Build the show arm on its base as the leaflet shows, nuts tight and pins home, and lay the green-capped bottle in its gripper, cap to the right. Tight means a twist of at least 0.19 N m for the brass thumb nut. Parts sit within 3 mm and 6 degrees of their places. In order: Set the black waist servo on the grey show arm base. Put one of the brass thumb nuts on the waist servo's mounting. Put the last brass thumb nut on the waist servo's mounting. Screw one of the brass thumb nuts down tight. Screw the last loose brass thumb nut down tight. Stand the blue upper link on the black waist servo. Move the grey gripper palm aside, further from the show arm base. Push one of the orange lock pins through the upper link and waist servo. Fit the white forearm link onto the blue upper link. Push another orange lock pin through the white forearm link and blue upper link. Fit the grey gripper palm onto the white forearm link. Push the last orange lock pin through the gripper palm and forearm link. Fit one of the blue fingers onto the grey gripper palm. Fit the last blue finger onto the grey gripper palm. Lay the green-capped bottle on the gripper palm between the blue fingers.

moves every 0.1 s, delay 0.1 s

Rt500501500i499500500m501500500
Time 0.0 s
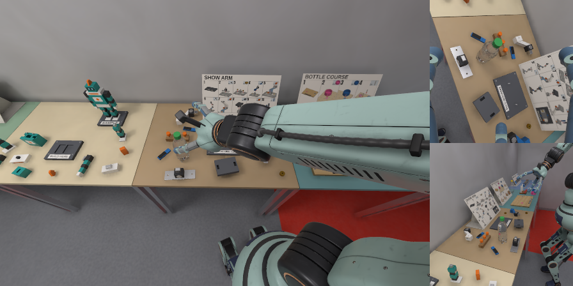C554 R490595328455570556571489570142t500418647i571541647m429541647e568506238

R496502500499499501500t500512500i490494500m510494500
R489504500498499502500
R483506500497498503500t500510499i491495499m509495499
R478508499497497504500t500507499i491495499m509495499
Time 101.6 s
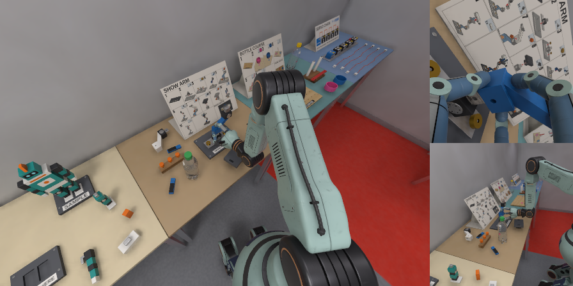C554 R504666390440520578556441558039t500476645i517512645m468519646e540566335

R499502498505500498500t498516493
R500500500502500499500t498516493
Rt498516493
Rt498516493
Rt498516493
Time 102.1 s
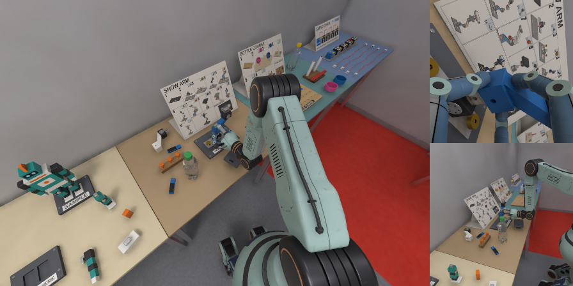C554 R503666390441516579556437554039t500476645i517512645m468519646e539569336

R500501500499499500500t498516493
R500501500498499501500t498516493
R500502500498499501500t498516493
R500504500t498516493
R500506499t498516493
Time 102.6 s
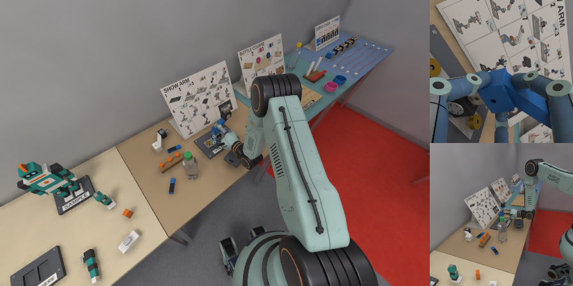C554 R503667390440518578555439556039t500476645i517512645m468519646e539569336

R500506499t498516493
R500505500t498516493
R500504500t498516493
R501504500t498516493
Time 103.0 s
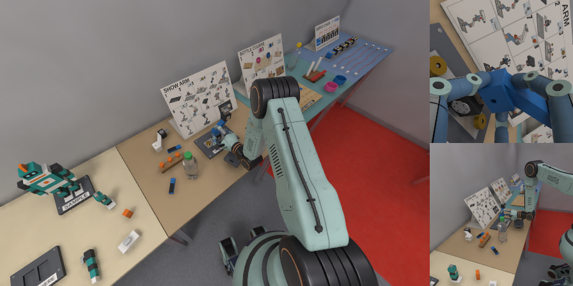C555 R503669389440518578555439557039t500476645i517512645m468519646e539572337

R501505500t498516493
R501505500t498516493
R501505501t498516493
R501505501t498516493
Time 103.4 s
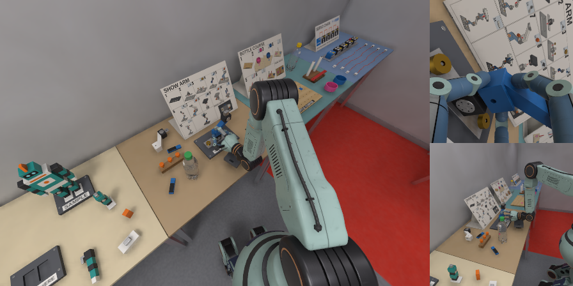C554 R504672389440518578555439557039t500476645i517512645m468519646e539574338

R501505501t498516493
R501505501t498516493
R501505501t498516493
R501505501t498516493
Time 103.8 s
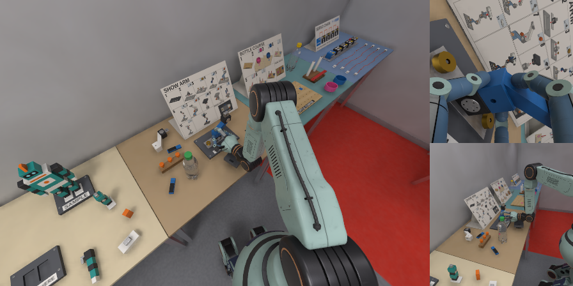C554 R504674390440518578555439557039t500476645i517512645m469519646e540576338

R500500500t498516493
R501499501t498516493i475498488
Rt498516493
Rt498516493
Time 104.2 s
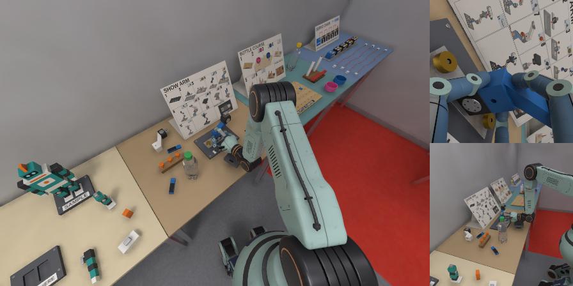C555 R503674389440518578555439557039t500476645i518512645m469519646e539576338

Rt498516493
Rt498516493
R500500500t498516493
Rt498516493
Rt498516493
Rt498516493
R500500500500500500500t499514494i479498490m536480479
Rt499506498i491499497m517491494
Rt500499500i501500500m500500501
Rt500497500i502502500m498501500
Rt500495500i504503500m497502500
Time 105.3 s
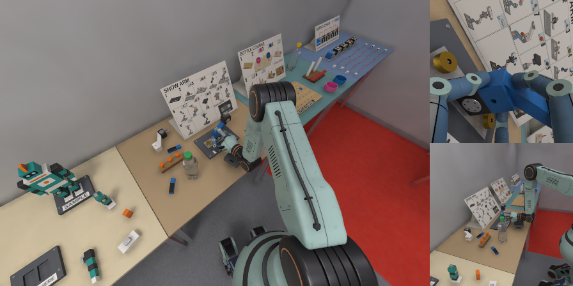C554 R503674389440518578555439557040t500475645i518512645m468519646e539576338

Rt500485501i516509501m491505500
Rt500485501i516508501m491505500
Rt500490501m496501500
Ri505502501m503498500
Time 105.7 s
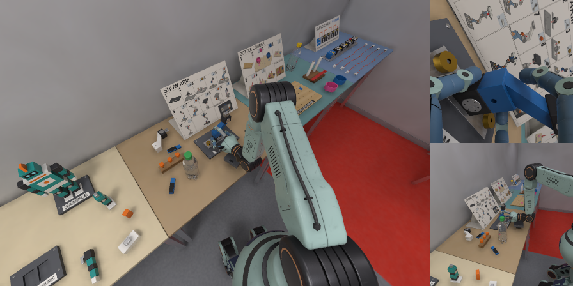C554 R503674390440518578555439557065t500461646i531519646m460524647e539576338

Rm505496500
R501500500
R505499495
R510497489
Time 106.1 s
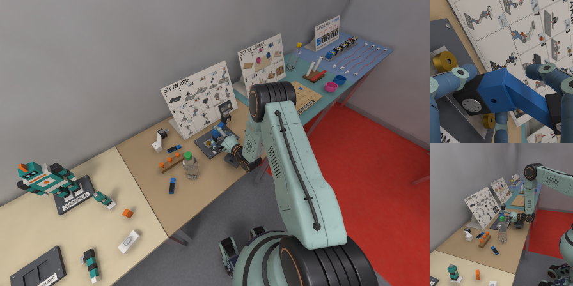C554 R503674390440518578555439557069t500458647i536521647m462522647e539576338

R511496486m501500500
R510497487
R506498492
R502499497
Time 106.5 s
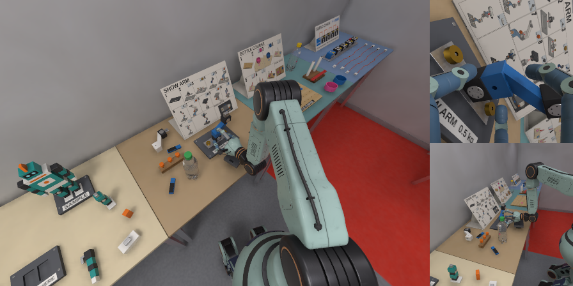C554 R508673384440518578555439557067t500458647i536521647m464521647e543575338

hold
hold
R507494497502502495500t500497500i504502500m497502500
R513486495504504490500t500485500i514508500m487508500
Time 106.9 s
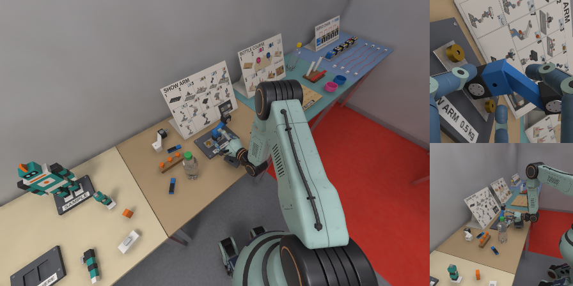C554 R508672383440518578555439557067t500458647i536521647m464521647e543575338

R511476502506506483500t500478500i520511500m481511500
R507471511508509476500
R506471513508510473500
R507475511506511472500
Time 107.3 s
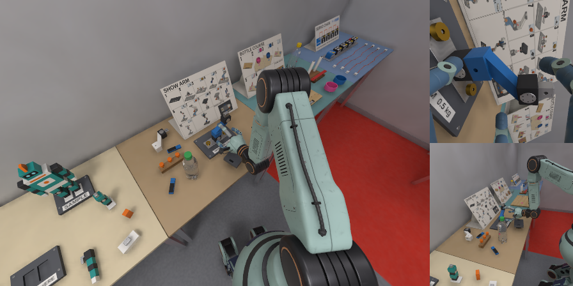C554 R513664385452524585543422546107t500438647i553531647m448531647e540562334

R509485508504512471500
R510497504503512471500
R510503499500511471500
R510505495497511470500
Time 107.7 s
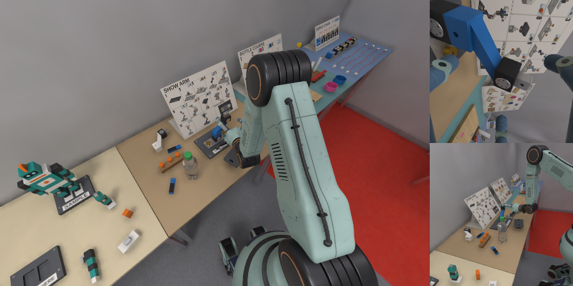C554 R518657388478532592513407535112t500436647i556532647m445532647e532551327

R509504489494511471500
R508505483492511471500
R507506476489510473500
R505507471486509474500
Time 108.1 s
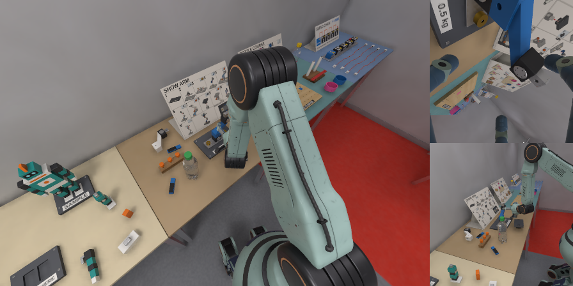C554 R523659384508541591478412542113t500436647i556532647m445532647e522547321

R502508464482507475500
R499510458479507477500
R497511457478506481500
R497514460479504485500
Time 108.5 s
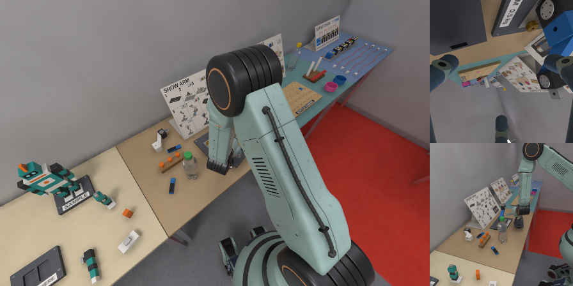C554 R525663369534554577456437564113t500436647i556532647m445532647e512543313

R501515477485502491500
R504515493491501495500
R504510500
R501503500498501500500
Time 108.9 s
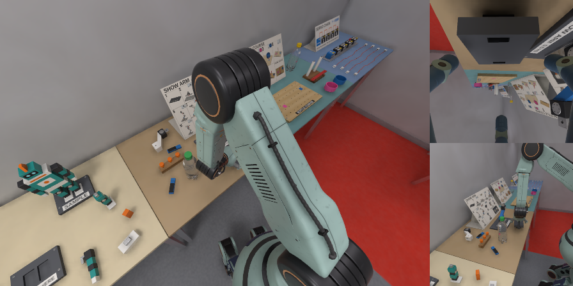C554 R526669357546563563450460577113t500436647i556532647m445532647e508544311

hold
R500500500
R501501501
R503505505
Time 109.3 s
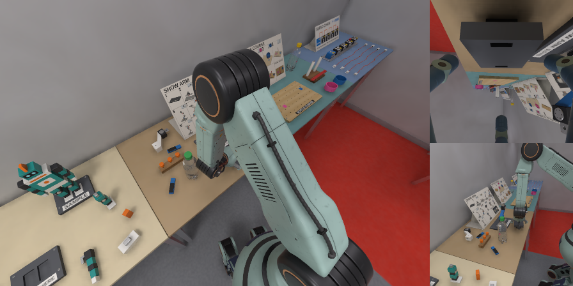C554 R526670357546564561450462578113t500436647i556532647m445532647e508544311

R506510508500501500500
R509512510
R508512511
R507510509
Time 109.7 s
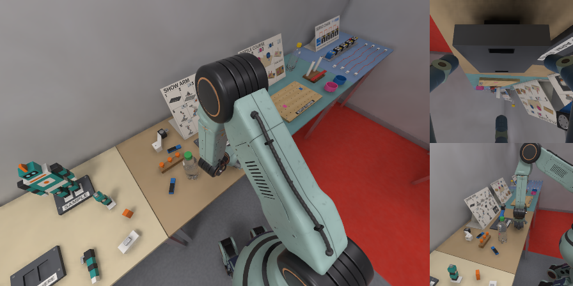C554 R528674360547564561451462578113t500436647i556532647m445532647e509548314

R505507506
R503503504
hold
hold
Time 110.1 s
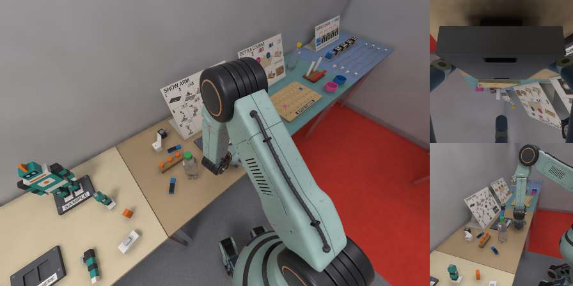C554 R531677363547564561451462578113t500436647i556532647m445532647e510551317

hold
Rt500512500i483491501
Ri482490501
Ri484491500
Rt500505500i487492498
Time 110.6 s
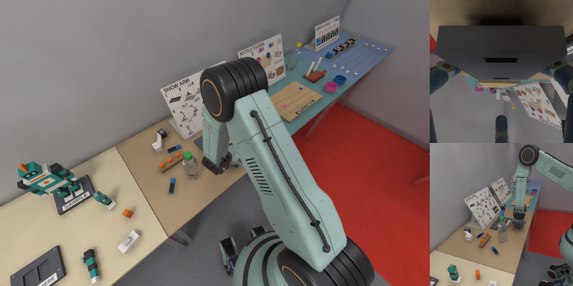C554 R531677363547564561451462578098t500444647i545526648m445532647e510551317

Rt500508499i486489498
Rt500509499
Rt500510499i491490499
Ri493489499
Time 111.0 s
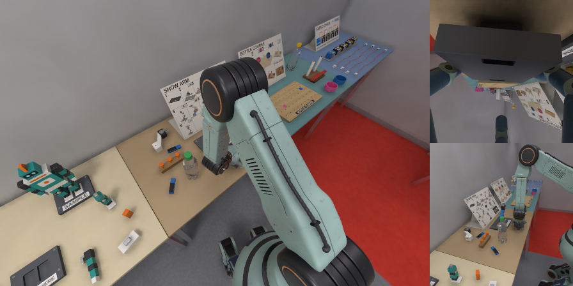C554 R531677363547564561451462578095t500443646i538526648m445532647e510551317

Ri494489499
hold
hold
R503491504
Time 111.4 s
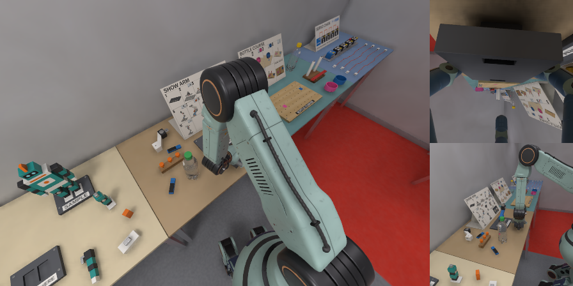C554 R531677363547564561451462578095t500444646i540526648m445532647e510551317

R507482510
R517482520499499500500
R526488529498498500500
R533492534498498500500
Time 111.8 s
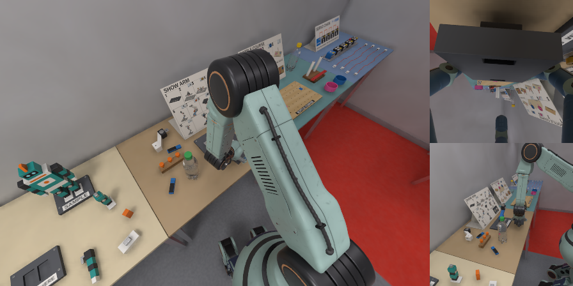C554 R534672368547564561450462578096t500444646i540526648m445532647e516546317

R536496534498498499500
R538497531498498499500
R538497528499498499500
R536500524499498499500
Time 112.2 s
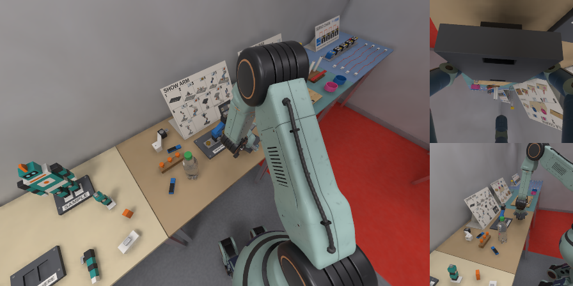C554 R550669382546566560448466578096t500444646i540526648m445532647e529545322

R532505519499498498500
R521510512
R510513505
R503508502
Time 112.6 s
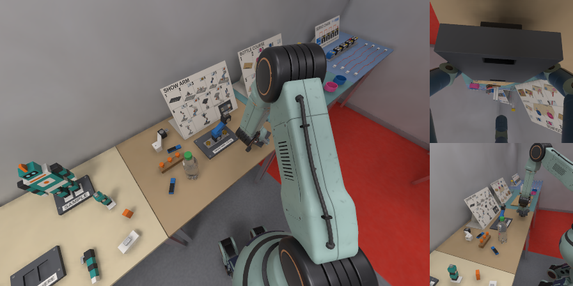C554 R563672391545566560445468577096t500444646i540526648m445532647e537548326

hold
hold
hold
R500501500
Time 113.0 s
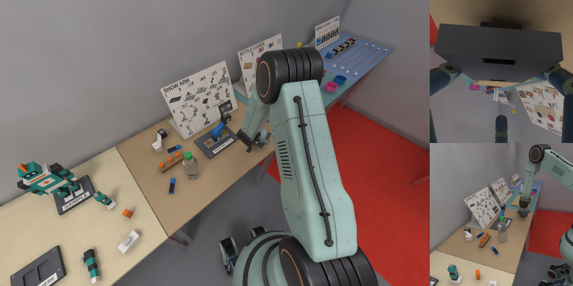C554 R564674392546566560445468577096t500444646i540526648m445532647e538550327

R500503500
R500505499
R500505499501500501500
R500505500
